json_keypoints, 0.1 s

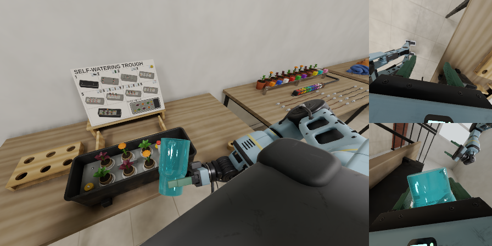R 336 -116 964, 31 95 4, -61 17 77, 85. L 326 342 1063, 0 0 -100, 100 -2 0, 69. Base. Head -32 41. Camera 128 -44 1415, 64 -39 -66, -52 -85 0
{"right": {"points": [298.3, -230.4, 959.4, 367.8, -125.5, 923.1, 303.5, -107.4, 1004.2]}, "left": {"points": [325.4, 341.4, 1182.6, 370.3, 341.1, 1062.6, 280.9, 342.7, 1062.5]}, "base": [0.0, 0.0, 0.000], "head": [-0.551, 0.721]}

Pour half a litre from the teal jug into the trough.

{"right": {"points": [298.1, -230.2, 960.6, 364.8, -124.5, 928.5, 306.2, -108.1, 1001.5]}, "left": {"points": [325.1, 341.8, 1182.6, 370.0, 341.5, 1062.7, 280.6, 343.1, 1062.5]}}
